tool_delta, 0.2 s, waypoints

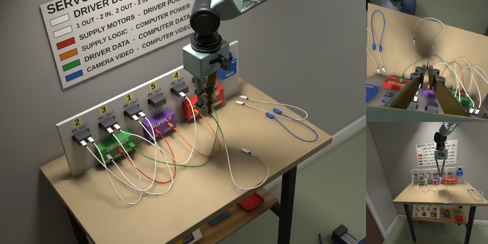R 0 997 1276, -4 100 5, -74 0 -67, 12. Base. Camera 1198, -5 64 77, 100 8 0

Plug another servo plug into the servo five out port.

R451521502500499506488 B500500500
